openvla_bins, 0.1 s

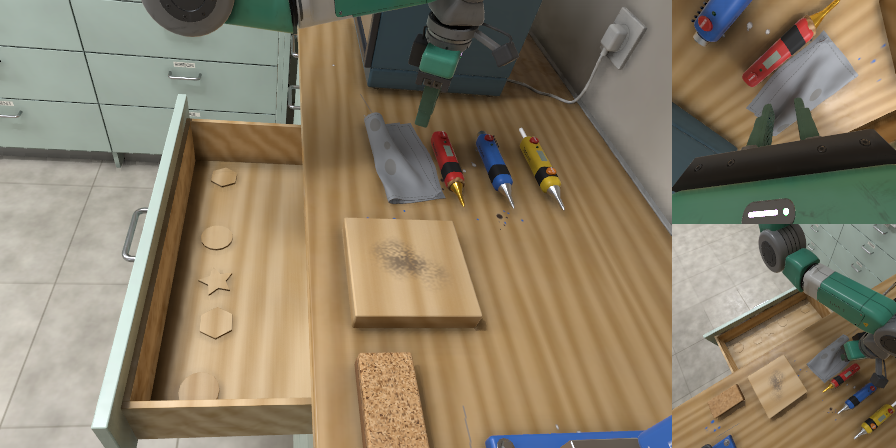R 143 -178 764, -12 67 73, -34 67 -66, 29. Base. Camera 680, 12 -67 -73

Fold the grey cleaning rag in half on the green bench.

127 123 129 130 118 117 77 128 128 128
